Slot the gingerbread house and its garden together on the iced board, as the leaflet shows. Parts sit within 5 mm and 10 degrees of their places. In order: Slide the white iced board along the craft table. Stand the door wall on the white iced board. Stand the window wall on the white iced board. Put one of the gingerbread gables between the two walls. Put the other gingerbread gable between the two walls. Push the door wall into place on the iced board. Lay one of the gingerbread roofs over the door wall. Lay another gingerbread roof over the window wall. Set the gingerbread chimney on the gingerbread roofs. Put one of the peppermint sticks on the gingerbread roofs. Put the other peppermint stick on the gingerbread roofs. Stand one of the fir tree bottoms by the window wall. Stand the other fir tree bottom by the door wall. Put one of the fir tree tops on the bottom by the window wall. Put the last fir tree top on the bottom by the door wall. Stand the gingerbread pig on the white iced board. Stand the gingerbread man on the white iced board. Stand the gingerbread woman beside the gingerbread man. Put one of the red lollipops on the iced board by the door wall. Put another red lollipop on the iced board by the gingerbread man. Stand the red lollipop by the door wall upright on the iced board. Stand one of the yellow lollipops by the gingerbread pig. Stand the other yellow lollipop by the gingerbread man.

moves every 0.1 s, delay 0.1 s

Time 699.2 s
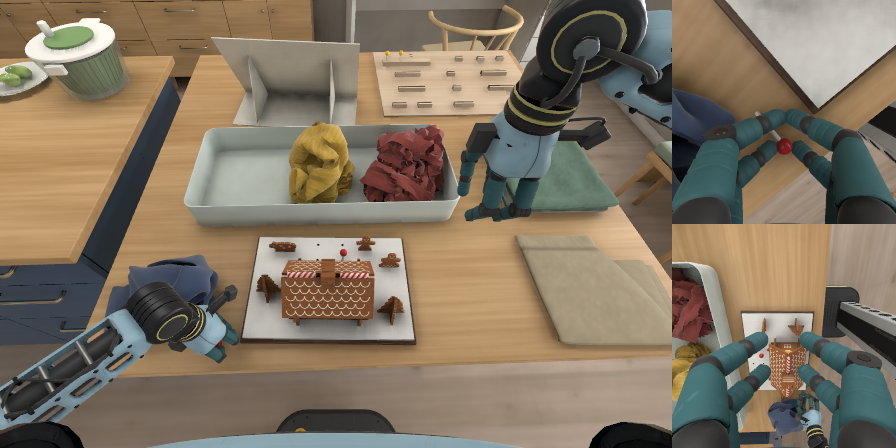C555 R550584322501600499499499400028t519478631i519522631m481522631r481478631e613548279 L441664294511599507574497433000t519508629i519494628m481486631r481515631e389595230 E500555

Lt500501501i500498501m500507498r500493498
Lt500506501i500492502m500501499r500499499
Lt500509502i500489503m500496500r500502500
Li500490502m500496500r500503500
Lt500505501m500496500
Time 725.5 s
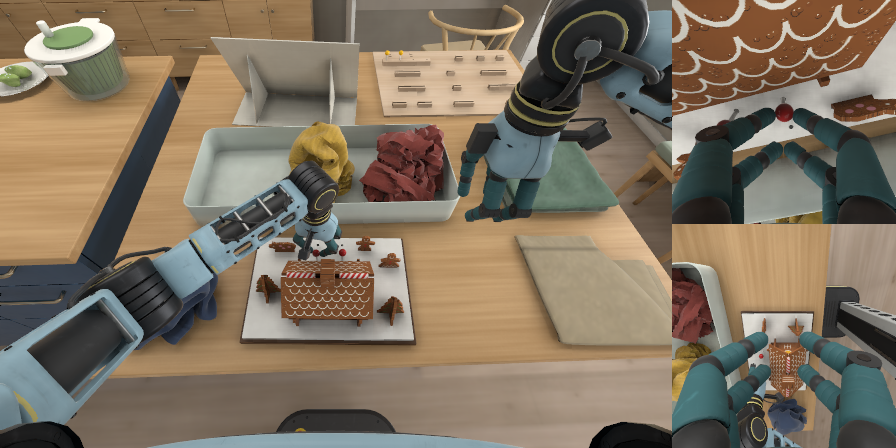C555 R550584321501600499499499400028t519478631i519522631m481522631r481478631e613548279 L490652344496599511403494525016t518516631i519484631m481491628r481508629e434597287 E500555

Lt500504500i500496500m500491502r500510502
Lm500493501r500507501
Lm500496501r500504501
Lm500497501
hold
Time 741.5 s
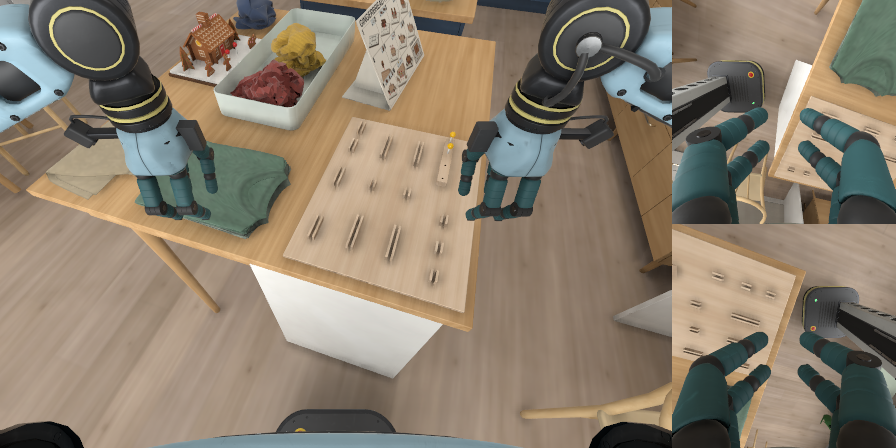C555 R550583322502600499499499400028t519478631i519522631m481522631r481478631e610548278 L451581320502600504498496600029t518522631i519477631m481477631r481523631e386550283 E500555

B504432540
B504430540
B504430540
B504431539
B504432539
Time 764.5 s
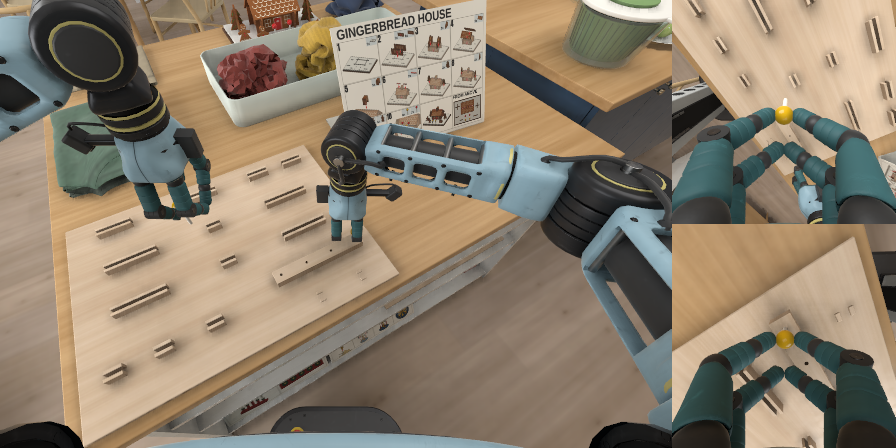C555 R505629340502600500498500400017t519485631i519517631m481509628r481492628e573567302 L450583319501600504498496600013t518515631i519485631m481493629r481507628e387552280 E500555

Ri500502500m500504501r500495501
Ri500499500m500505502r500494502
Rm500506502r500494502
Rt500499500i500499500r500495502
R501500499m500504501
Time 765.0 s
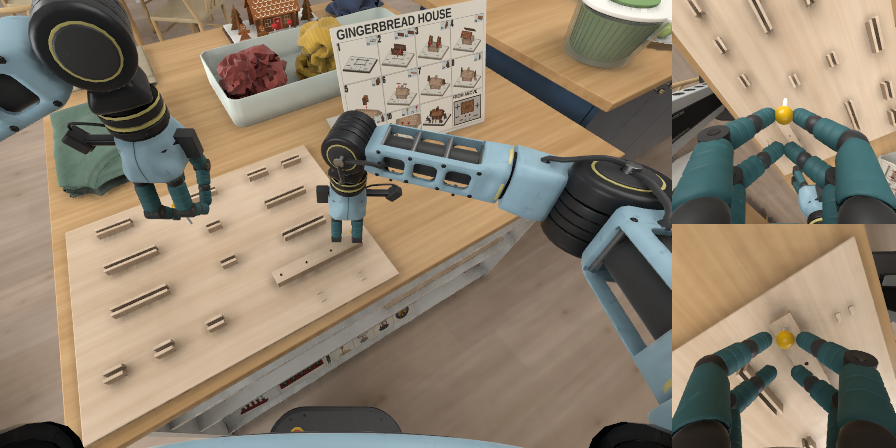C555 R505629340502600500498500400021t519482631i519519631m481516630r481484630e573567302 L450583318501600504498496600013t518515631i519485631m481493629r481507628e387552280 E500555

R500501499r500498501
hold
Rt500505500i500496500m500497500r500505500
hold
Rr500505500
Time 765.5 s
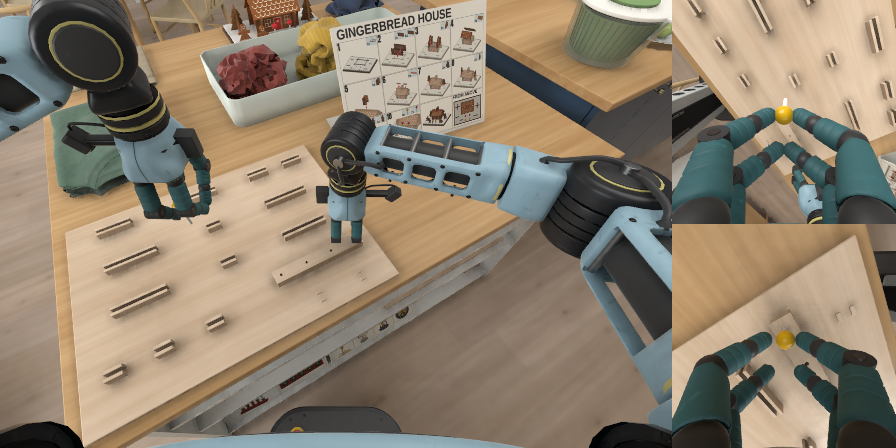C555 R504630340502600500498500400019t519483631i519518631m481517631r481484631e572567302 L450583318501600504498496600013t518515631i519485631m481493629r481507628e387552279 E500555

Rt500504500i500496501m500496501r500503500
Rt500501500i500499500m500501501r500501500
Rt500504499i500494498m500496499r500505498
Rt500506497i500490495m500492496r500509496
Ri500490496
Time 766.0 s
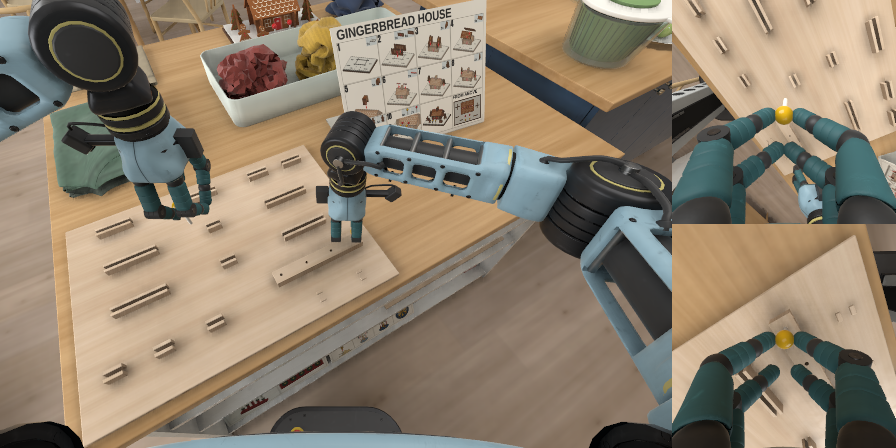C555 R504630340502600500498500400014t519485631i519516631m481514631r481489630e572567302 L450583319501600504498496600013t518515631i519485631m481493629r481507628e387552280 E500555

Rt500507497i500490496m500493497r500507497
Rt500507498i500490497r500504499
R501499499
R501496499
R501493499
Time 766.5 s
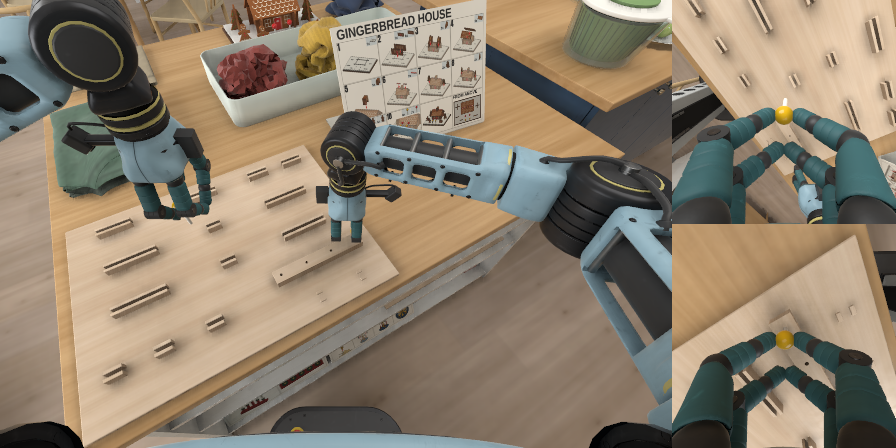C555 R504630340502600500498500400013t519486631i519515631m481508628r481495628e572567302 L450583318501600504498496600013t518515631i519485631m481493629r481507628e387552279 E500555

R501491499
R501488499
R501481499
R501473499
R505463497
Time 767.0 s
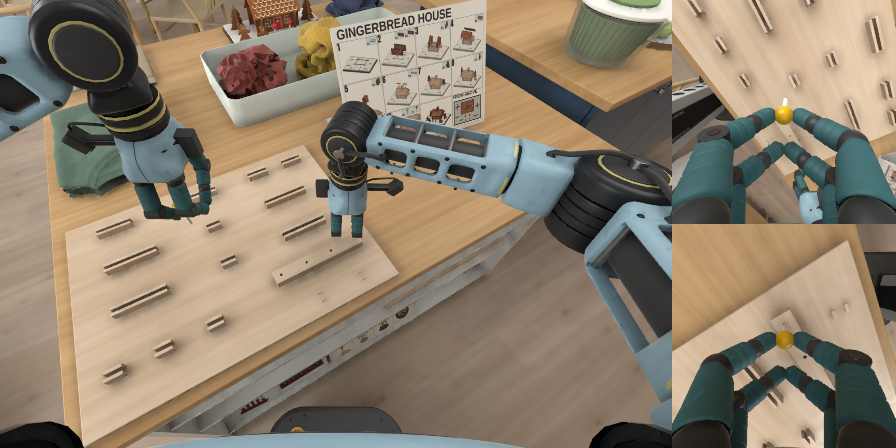C555 R504624340502600500498500400013t519487631i519516631m481508628r481495628e573565302 L450583318501600504498496600013t518515631i519485631m481493629r481507628e387552279 E500555

R512456494
R526456489
R540459484
R549463481e546481485
R552466479e547482481
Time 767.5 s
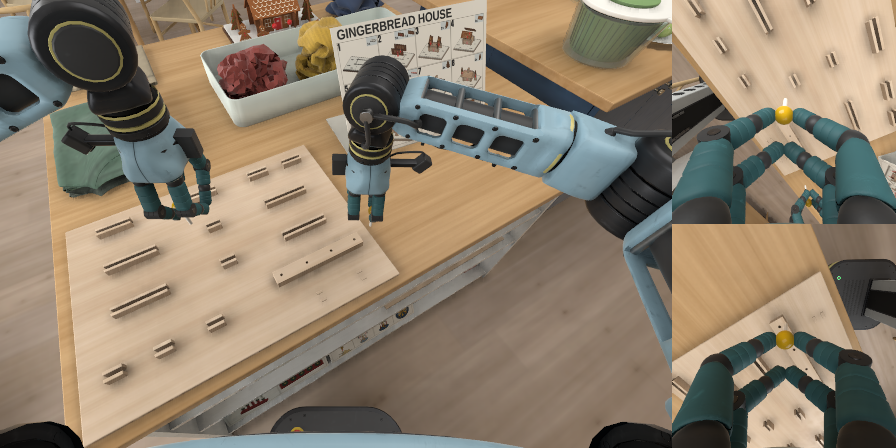C555 R513607337501600501498501400013t519487631i519515631m481508628r481495628e581559301 L450583318501600504498496600013t518515631i519485631m481493629r481507628e387551279 E500555

R553468478e544486478
R552468478499499499500e544489474
R553468478e542489471
R553468479
R553468478
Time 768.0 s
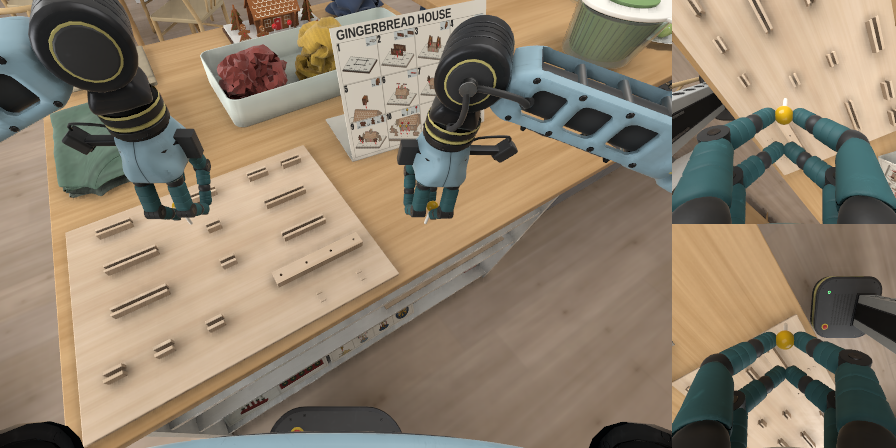C555 R535594328501600501499501400013t519487631i519515631m481508628r481495628e601553291 L450583319501600504498496600013t518515631i519485631m481493629r481507628e387552279 E500555

R549470478
R535479483 Lt500495498i500511496
hold
hold
R501499499
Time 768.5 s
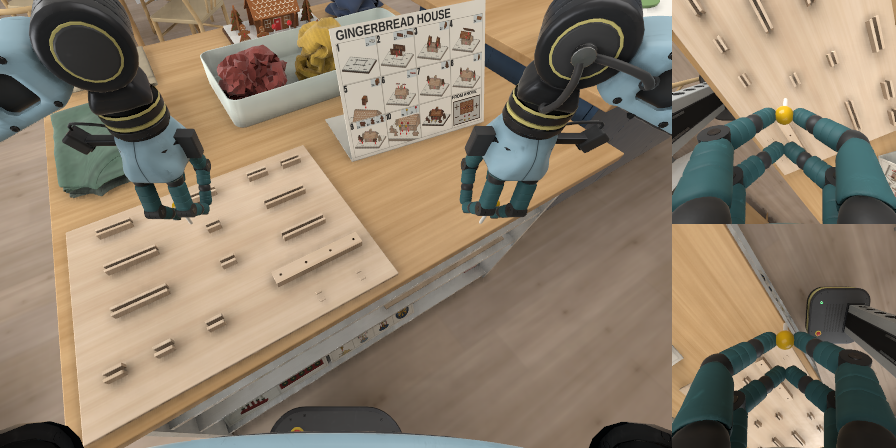C555 R550584322502600501499501400013t519487631i519515631m481508628r481495628e613549279 L450583319501600504498496600013t518515631i519486631m481493629r481507628e387552280 E500555

hold
hold
B499504500
B498514500
B496529500
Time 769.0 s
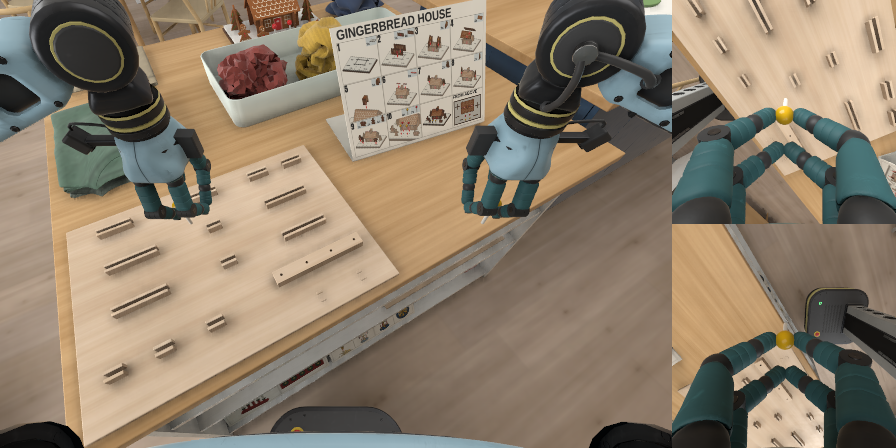C555 R550585322502600500499500400013t519487631i519515631m481508628r481495628e613549279 L449583319500600504498496600013t518515631i519486631m481493629r481507628e387552280 E500555

B494542501
Rt500506498i500489496m500497499 B493551501
B492553501
B493550500
B494542500
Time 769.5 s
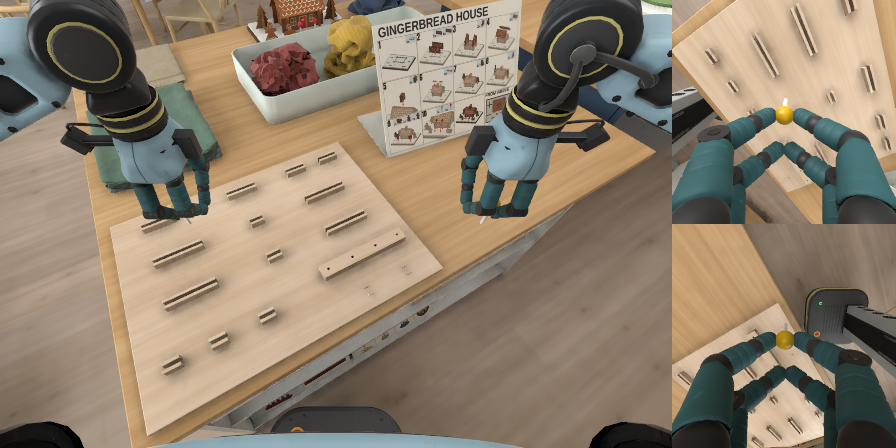C555 R551584322503600500499500400013t519487631i519515631m481508628r481495628e617549280 L450583319501600504498496600013t518515631i519486631m481493629r481507628e391552280 E500555

B496530500
B498515500
B497508500
B492513500
B485525500
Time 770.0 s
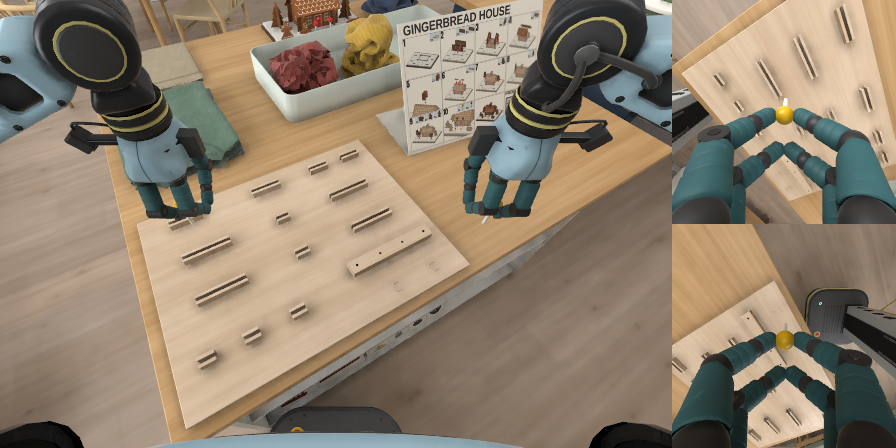C555 R551585322502600500499500400013t519487631i519515631m481508628r481495628e614549278 L450583319501600504499496600013t518515631i519486631m481493629r481507628e388551280 E500555

B478536500
B473545500
B470552500
B468555499
B468554499
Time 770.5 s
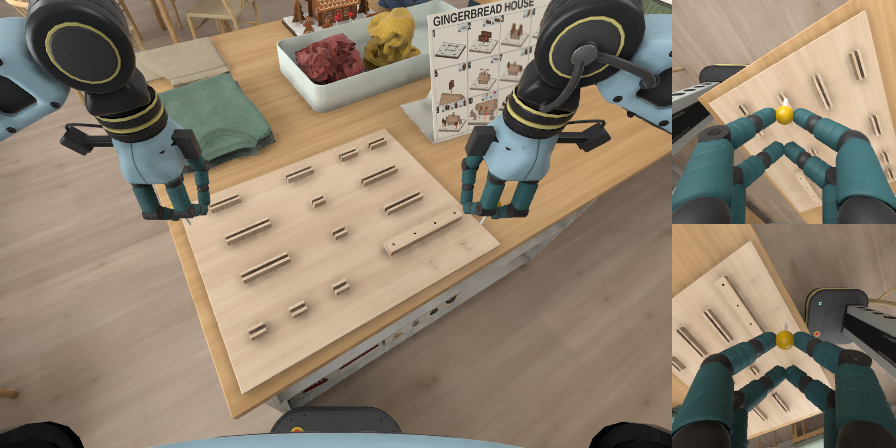C555 R550584321502600500499500400013t519487631i519515631m481508628r481495628e616549281 L450583318501600504498496600013t518515631i519486631m481493629r481507628e390552281 E500555

B470550499
B474545500
B478537500
B484527500
B491516500
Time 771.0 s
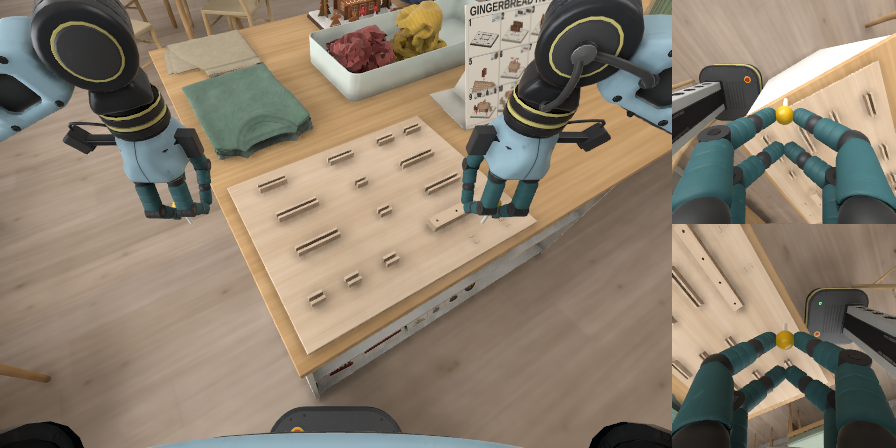C555 R551584322503600500499500400013t519487631i519515631m481508628r481495628e616549281 L450583319501600504498496600013t518515631i519486631m481493629r481507628e390552281 E500555

B497506499
B499503495
B498507489
B495512482
B493517476
